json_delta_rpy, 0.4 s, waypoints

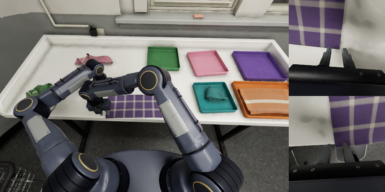R 396 229 41, 0 -7 -100, 3 -100 7, 29. L 538 233 41, 0 -7 -100, -3 100 -7, 28. Base. Head 0 56. Camera 45 3 746, 56 0 -83, 0 -100 0

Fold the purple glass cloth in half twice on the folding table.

{"right": {"position": {"x": 0.0, "y": -1.7, "z": -27.6}, "rotation": {"roll": -0.1, "pitch": -0.5, "yaw": 0.5}}, "left": {"position": {"x": -4.1, "y": -0.9, "z": -25.9}, "rotation": {"roll": 0.4, "pitch": -0.4, "yaw": 0.0}}, "base": {"forward": 0.1, "left": 0.0, "turn_left": 0.0}, "head": {"pan": -0.1, "tilt": 0.0}}
